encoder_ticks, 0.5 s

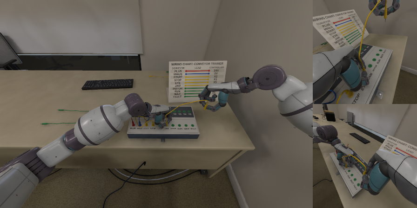R joints 62 65 -29 118 89 -66 11, 615 -243 213, -21 31 -93, 83 56 0, 0, tips 25 44 133, 27 68 135, 9 56 79. L joints 68 35 -55 113 56 -61 27, 619 -60 65, -21 -30 -93, -76 65 -4, 0, tips 24 -43 133, 29 -71 135, 9 -56 79. Torso joints 414. Base. Head 0 45. Camera 225 0 628, 71 0 -71, 0 -100 0
2750,2785,1717,3394,3061,1302,2178,0,25,44,133,27,68,135,9,56,79,2826,2443,1421,3335,2687,1358,2351,0,24,-43,133,29,-71,135,9,-56,79,414,0,0,2048,2047,2561

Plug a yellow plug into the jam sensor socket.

2750,2785,1717,3394,3061,1302,2178,0,27,63,123,31,51,124,9,56,79,2825,2442,1421,3334,2686,1358,2351,15,24,-34,133,26,-82,135,9,-56,87,414,0,0,2048,2048,2561
